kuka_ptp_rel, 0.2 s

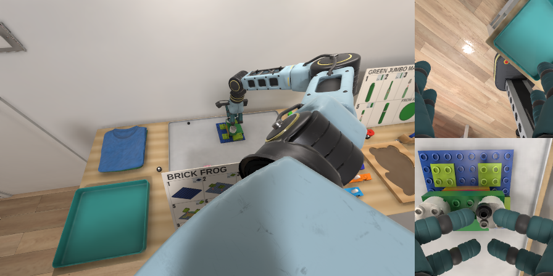R joints 20 86 -50 87 88 -60 38, 365 -537 71, 0 0 -100, 78 -62 0, 16, tips 19 -16 109, 19 16 108, -19 11 109, -19 -11 108. L joints 78 64 -54 100 -91 115 -56, 456 341 370, 0 0 -100, 0 -100 0, 112, tips 19 66 131, 19 -66 131, -19 -66 131, -19 66 131. Torso joints 727. Base. Head -48 55. Camera 101 -54 676, 38 -43 -82, -74 -67 0

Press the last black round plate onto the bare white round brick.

R: GRIP(18.9)
R: SET_thumb({thumb_x 0.0, thumb_y 0.0, thumb_z -1.0})
R: SET_index({index_x 0.0, index_y -1.0, index_z 0.1})
